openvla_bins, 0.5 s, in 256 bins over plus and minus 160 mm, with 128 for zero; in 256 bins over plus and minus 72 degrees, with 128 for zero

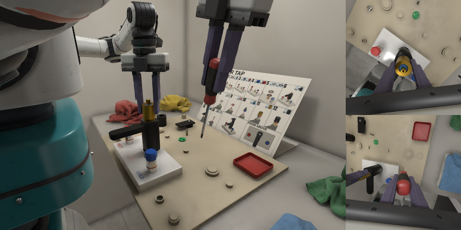R 87 -70 391, -9 85 52, 52 49 -70, 29. L -75 -18 567, 2 93 37, 97 7 -23, 41. Base. Camera 382, -2 -93 -36

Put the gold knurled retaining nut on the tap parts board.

128 128 128 128 128 128 1 128 126 127 128 128 128 75 128 128 128
